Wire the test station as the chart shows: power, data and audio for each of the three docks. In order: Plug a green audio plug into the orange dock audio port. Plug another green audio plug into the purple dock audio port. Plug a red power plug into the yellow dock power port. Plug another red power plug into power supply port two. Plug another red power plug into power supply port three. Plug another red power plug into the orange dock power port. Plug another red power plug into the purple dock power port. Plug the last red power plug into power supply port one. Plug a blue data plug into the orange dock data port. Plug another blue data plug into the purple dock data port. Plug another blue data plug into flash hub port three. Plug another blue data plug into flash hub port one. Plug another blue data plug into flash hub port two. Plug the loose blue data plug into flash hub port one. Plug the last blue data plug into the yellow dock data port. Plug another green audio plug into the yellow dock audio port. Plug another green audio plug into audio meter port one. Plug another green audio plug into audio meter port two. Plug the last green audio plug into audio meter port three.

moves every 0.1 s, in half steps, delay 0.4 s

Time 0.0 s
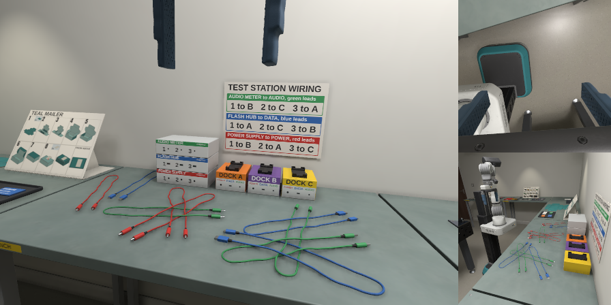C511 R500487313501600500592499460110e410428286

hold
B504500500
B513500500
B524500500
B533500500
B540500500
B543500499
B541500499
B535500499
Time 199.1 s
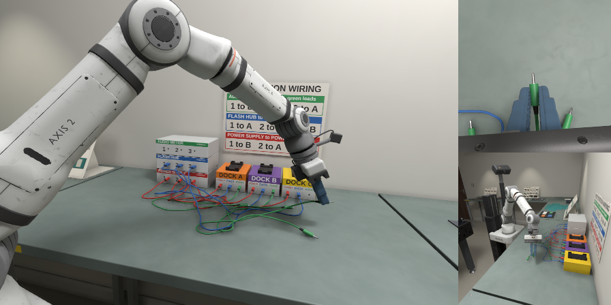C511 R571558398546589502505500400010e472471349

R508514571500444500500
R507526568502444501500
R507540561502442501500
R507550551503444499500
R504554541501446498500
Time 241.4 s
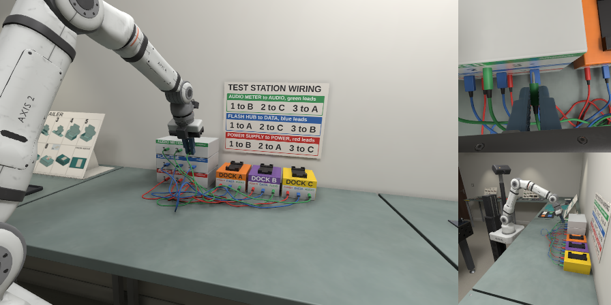C511 R470542461510591541597500476010e433458355

R503500509
R502500511
R504502512
R504502512
R503502514
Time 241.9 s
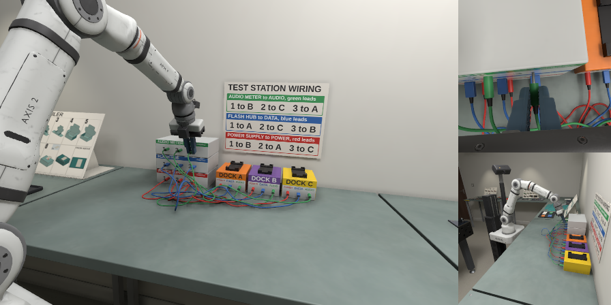C511 R471542464510591540597500476010e434459357

R503502514
R505502518
R505502521
R505502521
R505502518
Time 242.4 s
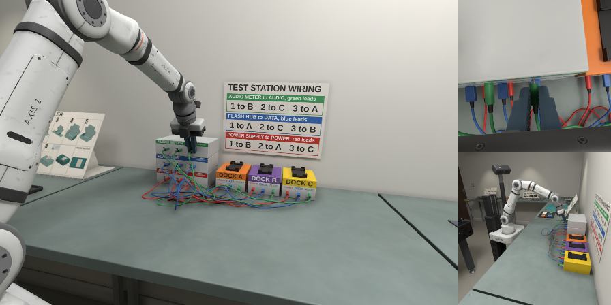C511 R471542465510591540597500476010e434460359

hold
R504502515
R502502511
R501502506
R502502501
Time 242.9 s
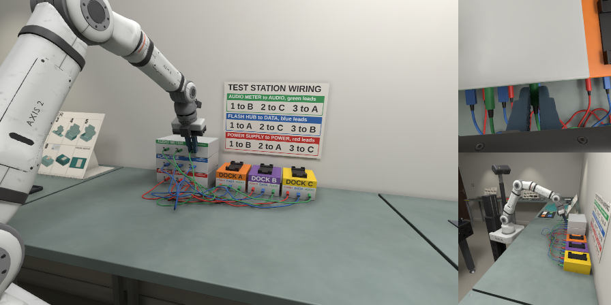C511 R471542467510592539597500476010e435461360

R500502500
hold
hold
R500500500500500500511
hold
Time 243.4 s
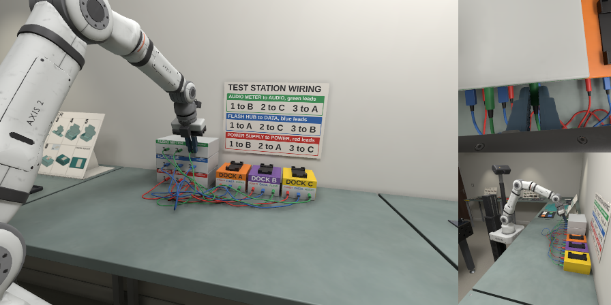C511 R471542467510591540597500476010e435461359

hold
hold
R499494497
R498486492
R500470483
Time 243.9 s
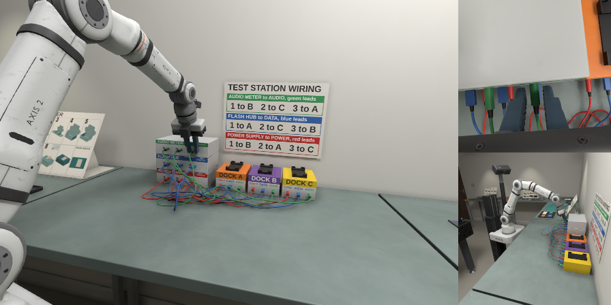C511 R471542467510591541597500476021e435461359

R502452472
R511442459497500501539
R523440445
R537446435497500501500
R544458428494500501500
